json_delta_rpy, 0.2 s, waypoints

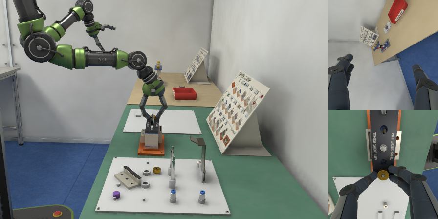R 583 -220 909, 0 0 -100, -99 16 0, 24, tips 0 -21 146, 12 20 147, -12 20 146. L 469 490 1169, 71 50 -50, -41 -28 -87, 126, tips 0 75 145, 12 -74 147, -12 -74 147. Base. Camera 297 -1366 1282, 27 92 -28, 96 -27 4

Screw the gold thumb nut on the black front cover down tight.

{"right": {"position": {"x": -0.1, "y": 0.7, "z": 0.2}, "rotation": {"roll": 0.0, "pitch": 0.1, "yaw": -0.9}, "grip": 0.15, "thumb": {"thumb_x": 0.0, "thumb_y": 1.0, "thumb_z": 0.0}, "index": {"index_x": 0.0, "index_y": -5.0, "index_z": 0.0}, "middle": {"middle_x": 0.0, "middle_y": -5.0, "middle_z": 0.0}}, "left": {"position": {"x": -0.2, "y": 0.2, "z": 0.0}}, "base": {"forward": 0.1, "left": -0.1, "turn_left": 0.0}}
